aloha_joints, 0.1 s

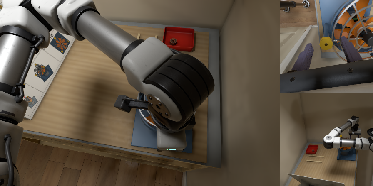R joints -4 92 78 138 80 96 134, 374 -287 192, 0 0 -100, 100 1 0, 60. Torso joints 670. Base. Camera 274 -255 605, 44 7 -90, 2 -100 -6
[-0.070, 1.609, 1.368, 2.410, 1.395, 1.679, 2.345, 0.55, 0.670, 0.000, 0.000, 0.000]

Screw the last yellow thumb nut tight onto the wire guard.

[-0.141, 1.635, 1.301, 2.406, 1.328, 1.704, 2.286, 0.55, 0.670, 0.000, 0.000, 0.000]
